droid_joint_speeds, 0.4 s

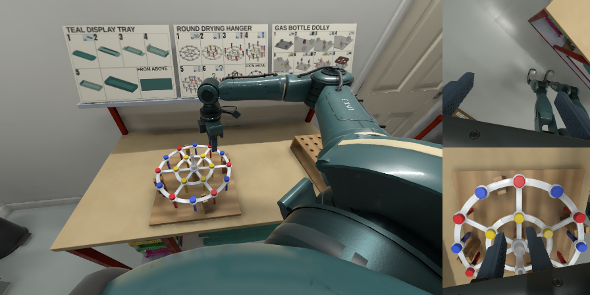R joints 99 58 -102 103 94 -85 153, 454 -286 1042, -1 0 -100, -95 32 0, 28. L joints -23 117 27 103 114 -86 24, 405 397 1163, 0 0 -100, 0 -100 0, 110. Torso joints 478. Base. Head -37 42. Camera 95 -53 1413, 59 -45 -67, -61 -79 0

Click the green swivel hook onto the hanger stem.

[0.00, 0.01, 0.00, 0.00, 0.00, 0.00, 0.00, 0.75, 0.00, 0.00, 0.00, 0.00, 0.00, 0.00, 0.01, 0.00, 0.000, -0.023, -0.039, 0.000, 0.00, 0.00]
